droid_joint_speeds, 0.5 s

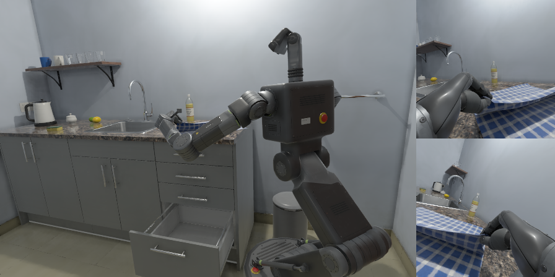R joints 52 30 -45 110 10 -53 63, 606 -55 1001, 56 42 -71, 79 0 62, 0, tips 15 42 125, 20 53 126, 4 48 126, -12 47 122, -28 49 109. L joints 32 55 -9 83 117 -40 -24, 595 359 1002, 44 -70 -56, -79 0 -62, 0, tips 14 -42 124, 23 -50 125, 5 -48 126, -13 -47 122, -28 -49 109. Torso joints 251. Camera -811 829 1250, 88 -41 -24, -43 -90 -6

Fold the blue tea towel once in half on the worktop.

[-0.08, 0.02, 0.00, 0.07, -0.03, -0.04, 0.03, 1.00, 0.000, 0.000, 0.000, 0.000, 0.000, 0.000, 0.000, 0.000, 0.000, 0.000, 0.000, 0.000, 0.000, 0.000, 0.000, -0.14, 0.04, 0.05, 0.08, 0.01, 0.04, 0.02, 1.00, 0.000, 0.000, 0.000, 0.000, 0.000, 0.000, 0.000, 0.000, 0.000, 0.000, 0.000, 0.000, 0.000, 0.000, 0.000, 0.000]
